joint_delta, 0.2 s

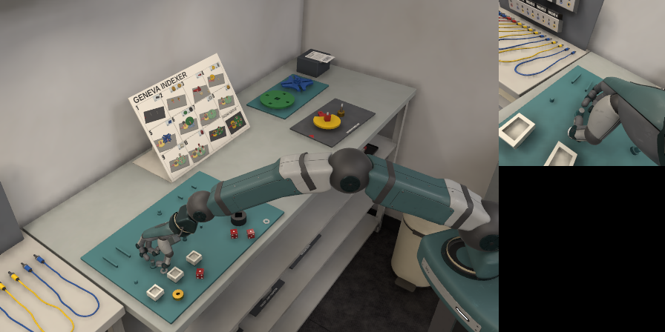R joints 25 61 57 20 32, 786 -301 18, 27 23 -94, 64 -76 0, 12, tips 17 27 106, 17 66 108, 6 43 74. Torso joints 592. Base. Camera 795 569 960, -24 -76 -60, -95 31 -1

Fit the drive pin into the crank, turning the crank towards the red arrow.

R500504500495500501t500500500i499500500m500500500 B500500500
